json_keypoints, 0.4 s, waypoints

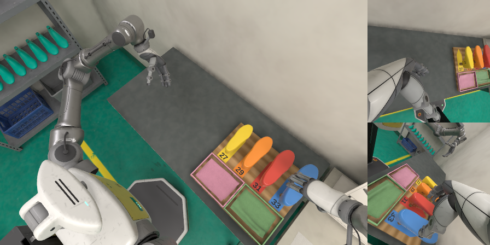R 538 -480 243, 18 -2 -98, 10 100 0, 86, tips 10 0 134, 25 102 135, 7 102 135, -12 103 132. L 551 200 285, -62 -62 -49, -65 5 76, 104, tips 9 10 133, 25 -112 135, 7 -113 136, -12 -113 131. Base. Camera 274 -237 978, 26 31 -91, 65 -76 -7
{"right": {"points": [517.3, -477.1, 361.1, 533.2, -532.2, 243.2, 543.7, -427.1, 242.8], "thumb": [10.3, 0.1, 134.0], "index": [25.0, 102.0, 135.3], "middle": [6.8, 101.9, 135.0], "ring": [-11.6, 102.6, 131.6]}, "left": {"points": [624.5, 274.2, 344.4, 510.1, 203.6, 332.1, 591.0, 197.1, 238.7], "thumb": [8.7, 10.2, 132.9], "index": [24.6, -112.0, 134.6], "middle": [6.6, -112.7, 135.6], "ring": [-11.6, -113.5, 131.2]}, "base": [0.0, 0.0, 0.000]}

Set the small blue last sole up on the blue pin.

{"right": {"points": [484.3, -469.4, 398.0, 499.1, -528.5, 279.9, 509.4, -414.8, 279.5], "thumb": [10.0, -3.8, 134.0], "index": [25.0, 105.4, 135.3], "middle": [6.8, 106.1, 135.1], "ring": [-11.6, 106.4, 131.7]}, "left": {"points": [624.7, 273.9, 345.0, 510.3, 203.3, 332.7, 591.2, 196.9, 239.4], "thumb": [9.0, 9.9, 132.7], "index": [24.6, -112.1, 134.6], "middle": [6.6, -112.9, 135.6], "ring": [-11.6, -112.8, 131.2]}, "base": [-0.7, -0.2, 0.000]}
